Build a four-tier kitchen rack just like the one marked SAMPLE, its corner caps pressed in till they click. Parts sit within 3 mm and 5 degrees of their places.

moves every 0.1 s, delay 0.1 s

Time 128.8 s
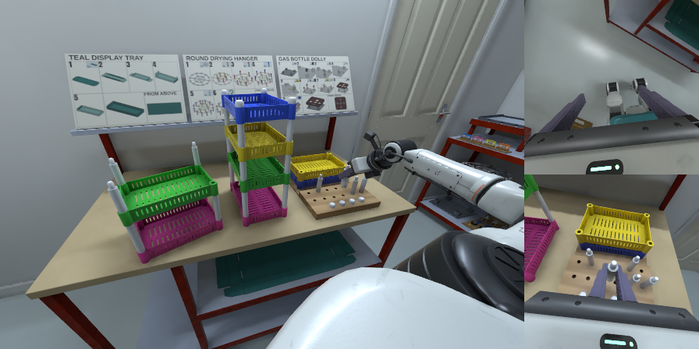C530 R574595412480571568596500529018e610552295 L436575235500600500564500577128e385527184 E449530

R462480469499497500500e505497488
R461479469499497500500e504499490
R461480469499497500500
R461480469499497501500
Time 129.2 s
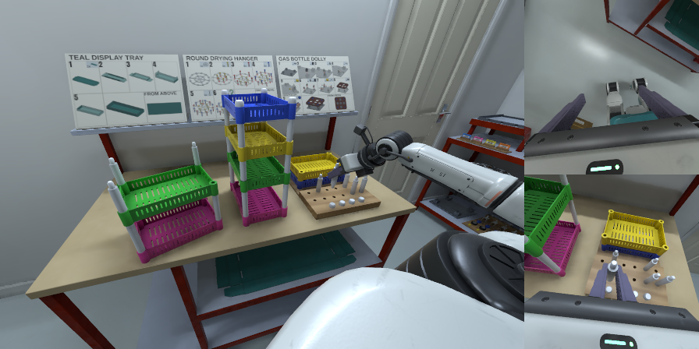C530 R557586399478571567595499532018e611550291 L436575235500600500564500577128e385526184 E449530

R461480469499496501500
R460479470500496500500e498499506
R458479472500497500500e495499514
R457480473499497500500e493496520
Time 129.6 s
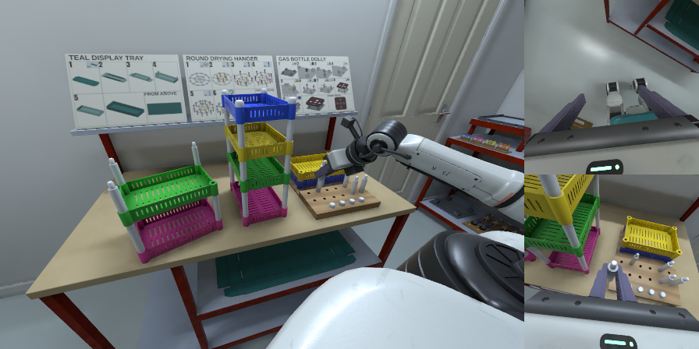C530 R542578387475571566593500536018e611549293 L436575235500600500564500577128e385527184 E449530

R457482474499497500500e491494524
R457483476499497500500e489493528
R456483477499497500500e482492535
R453483478499497500500
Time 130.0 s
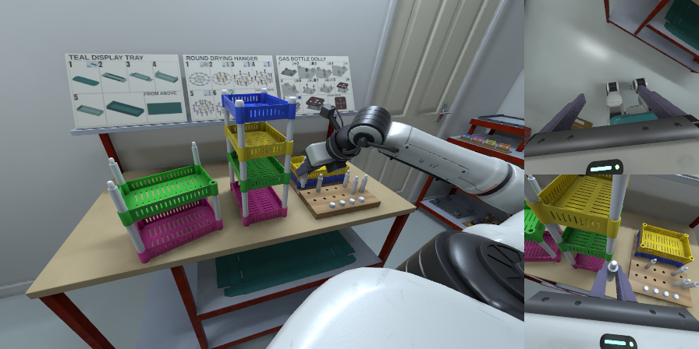C530 R523570376472572564592500540018e605546306 L436575235500600500564500577128e385526184 E449530

R452483480500497500500
R452484481500497500500
R452483482
R451483485500498500500
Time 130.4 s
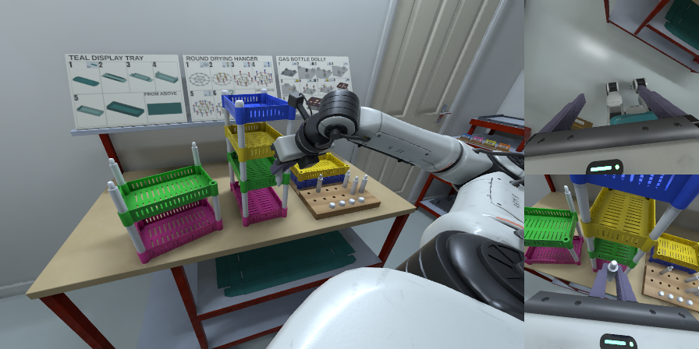C530 R502563367470572563590500543018e590540325 L436576235500600500564500577128e385527184 E449530

R449483489
R448485495500499501500
R449487502501499501500
R452490513e453488516
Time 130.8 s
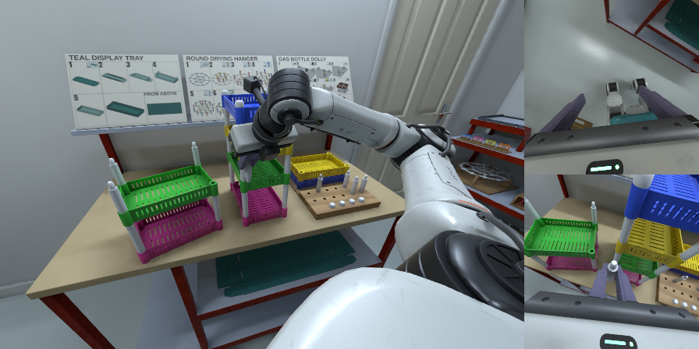C530 R480556364469572562589500545018e566534339 L436576235500600500564500577128e385527184 E449530

R455493523501500501500
R460500530501501501500
R467510532501502501500
R478519526
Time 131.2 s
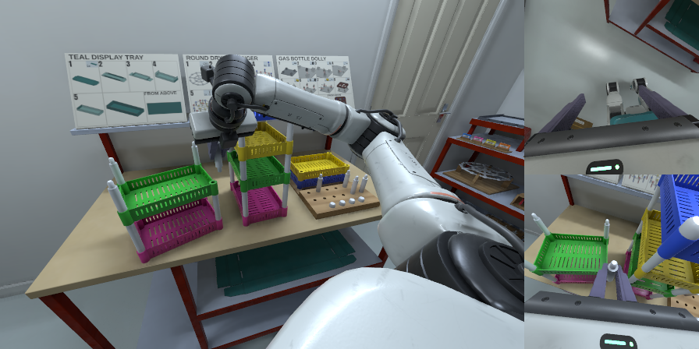C530 R461554374470572563590500544018e550531344 L436575235500600500564500577128e385526184 E449530

R487525517
R495524508501500501500
R499520502
R501511500
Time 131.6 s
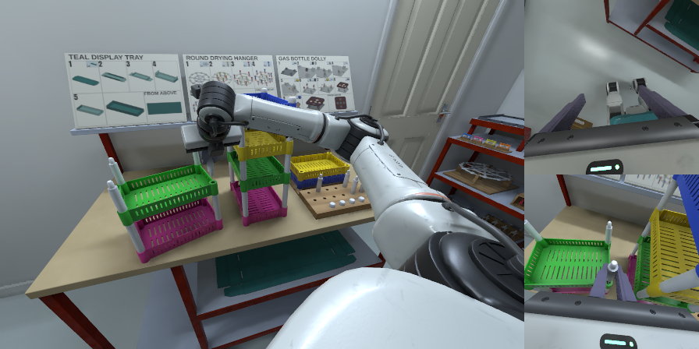C530 R456564380470571564590500543018e549535344 L436575235500600500564500577128e385526184 E449530

hold
hold
hold
R500502500
R500505499
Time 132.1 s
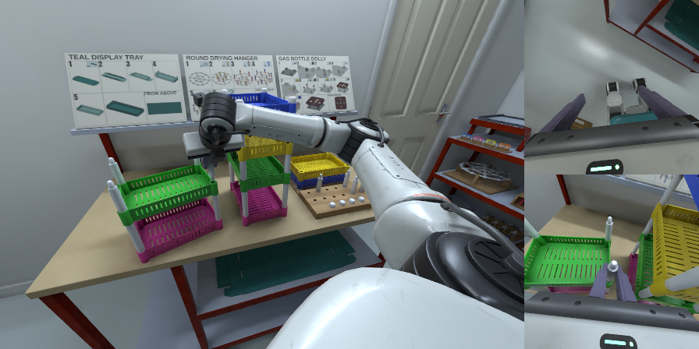C530 R456566380470571564590500543018e549536344 L436575235500600500564500577128e385526184 E449530

R500506499
R500507500
R500508500
R500509500
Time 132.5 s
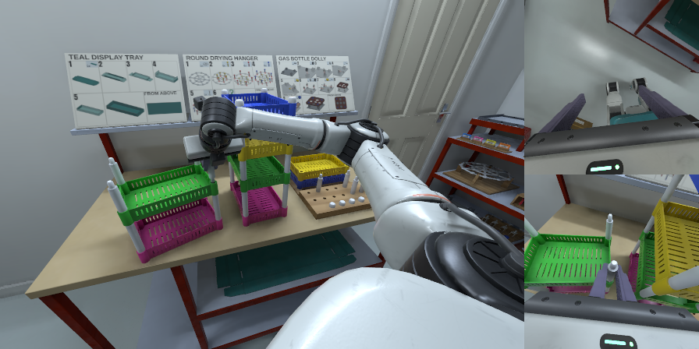C530 R456569380470571564590500543018e550537344 L436575235500600500564500577128e385526184 E449530

R500507500
R500505500
R500504499
R500503499500500500515
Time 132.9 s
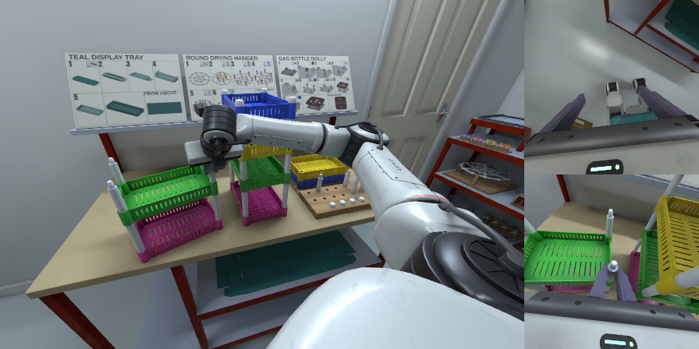C530 R456572380470571564590500543018e550538344 L436575235500600500564500577128e385526184 E449530

R501501500500500500512
hold
R500500500
hold
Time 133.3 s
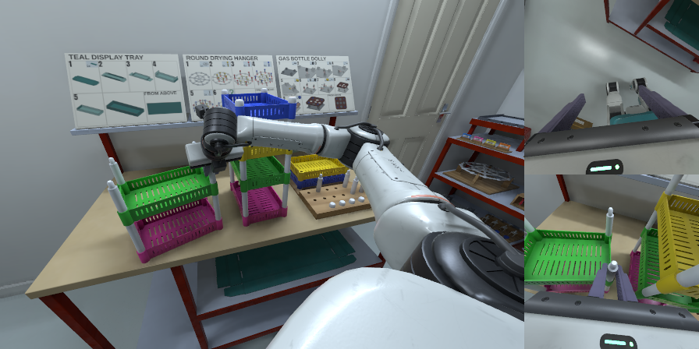C530 R456572380470571564590500543030e550538344 L436575235500600500564500577128e385526184 E449530

hold
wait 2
R503492493
R507483485
R511477479e505488498
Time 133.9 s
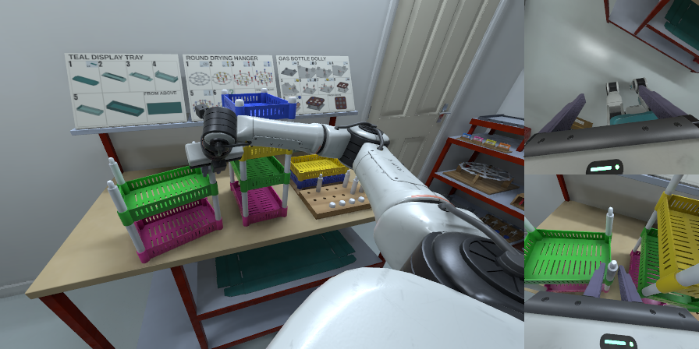C530 R457570378470571564590500543030e551537344 L436575235500600500564500577128e385526183 E449530

R515477477
R524479475
R533483475499499499500
R543490481499498499500
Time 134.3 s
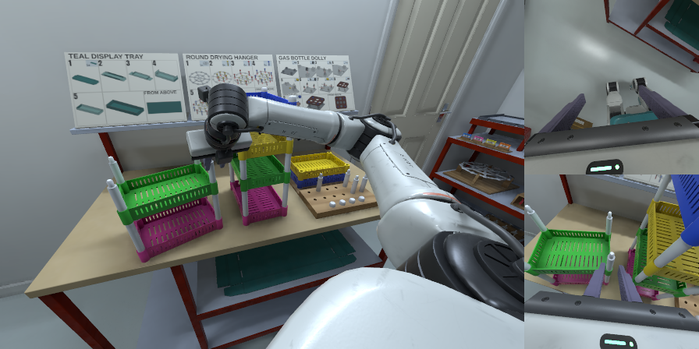C530 R468559366469571564590500544030e558533342 L436574235500600500564500577128e385526184 E449530

R549497489499498500500
R552503498499498500500
R553506505
R553509510499499499500
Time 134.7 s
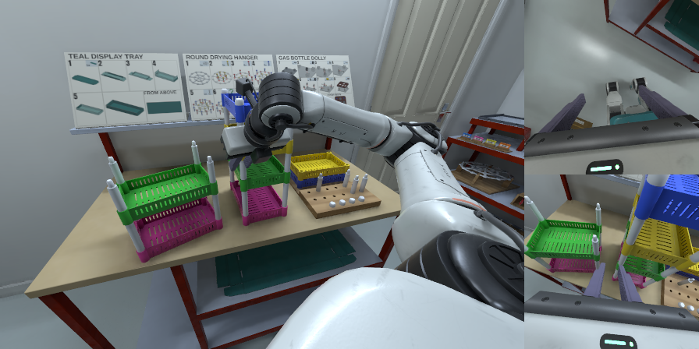C530 R487558364467571562589501546030e582537331 L436574235500600500564500577128e385526184 E449530

R552510514
R551510517
R549512518501500500500
R548515520
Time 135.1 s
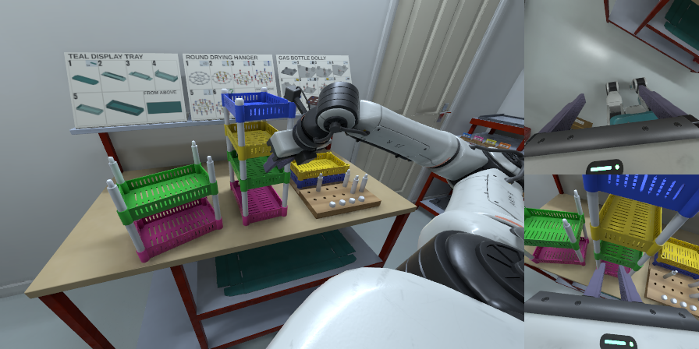C530 R509563370467571562588501547030e602543311 L436574235500600500564500577128e385526183 E449530

R547517522501501500500
R545519525502502500500e518512462
R542520529502502501500e511511471
R536521536502502501500e506507483
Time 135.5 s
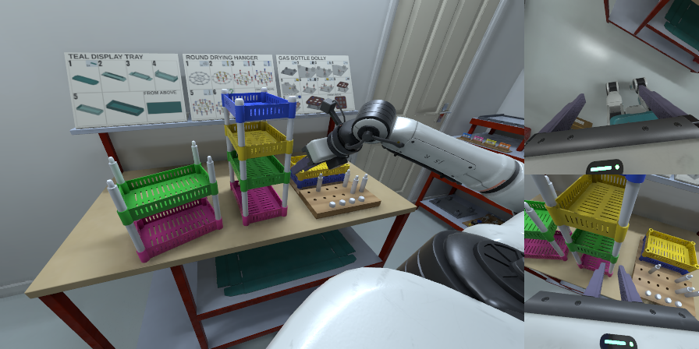C530 R532573382467569564589500546030e610549294 L436575236500600500564500577128e385526184 E449530

R530521541502502500500
R522520545502502501500
R516521548502503501500
R510521550502503501500e489497526
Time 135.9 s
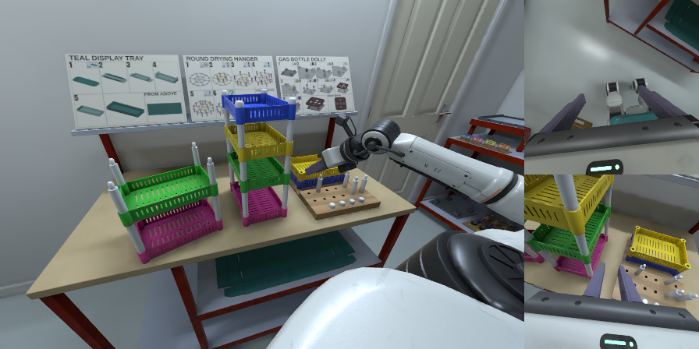C530 R542581398467567566590501543030e609549297 L436576235500600500564500577128e385527184 E449530

R504520551502503500500e485499531
R499519551503504500500
R496519551503504501500
R493519551502505501500
